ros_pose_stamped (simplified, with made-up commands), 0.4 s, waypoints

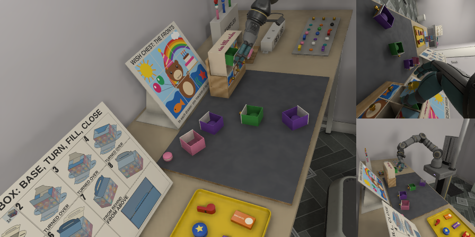R 572 23 164, 51 2 -86, -4 100 0, 61, tips 12 3 105, 18 76 105, 4 77 106. Base. Camera 311 948 677, 41 -68 -61, -91 -38 -19
pose: {position: {x: 0.5721, y: 0.0227, z: 0.1644}, orientation: {x: -0.022, y: 0.964, z: 0.005, w: 0.264}}
gripper: {position: 0.0613}
thumb: {thumb_x: 0.0125, thumb_y: 0.0025, thumb_z: 0.1046}
index: {index_x: 0.0176, index_y: 0.0764, index_z: 0.1053}
middle: {middle_x: 0.0038, middle_y: 0.0765, middle_z: 0.1055}
base: {forward: 0.0000, left: 0.0000, turn_left: 0.000}

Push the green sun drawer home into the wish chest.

pose: {position: {x: 0.5682, y: 0.0222, z: 0.1639}, orientation: {x: -0.034, y: 0.960, z: 0.009, w: 0.277}}
gripper: {position: 0.0602}
thumb: {thumb_x: 0.0123, thumb_y: 0.0028, thumb_z: 0.1046}
index: {index_x: 0.0176, index_y: 0.0747, index_z: 0.1053}
middle: {middle_x: 0.0038, middle_y: 0.0750, middle_z: 0.1055}
